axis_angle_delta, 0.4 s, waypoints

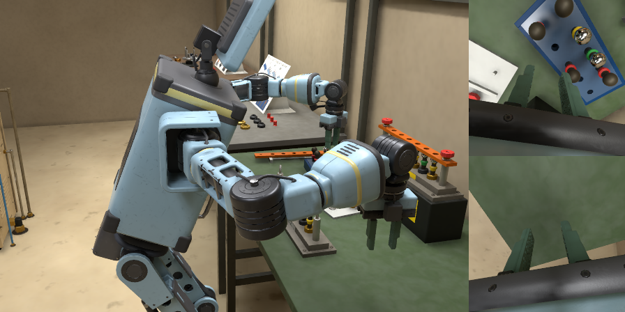R 435 -487 180, 0 1 -100, 100 -6 0, 38. L 584 297 130, -1 0 -100, 82 58 -1, 35. Base. Camera -1 -1346 731, 12 93 -36, 99 -13 0

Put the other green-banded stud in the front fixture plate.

right position: 0.0 0.0 0.0; rotation: 0.92 -0.38 0.06 0.1
left position: 4.7 6.6 -0.2; rotation: 0.05 -0.07 1.00 6.0
